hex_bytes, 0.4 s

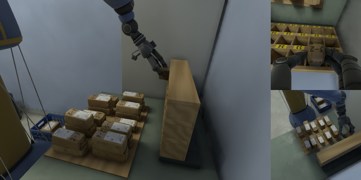R 145 256 696, 64 76 -13, 21 -1 98, 45, tips 0 -34 176, 15 34 178, -15 34 178. Base. Camera 503, 1 47 88, 100 -2 0

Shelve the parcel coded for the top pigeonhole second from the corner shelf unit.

7FF800806800800800A3C8006F58408008E68278008E6828800800800
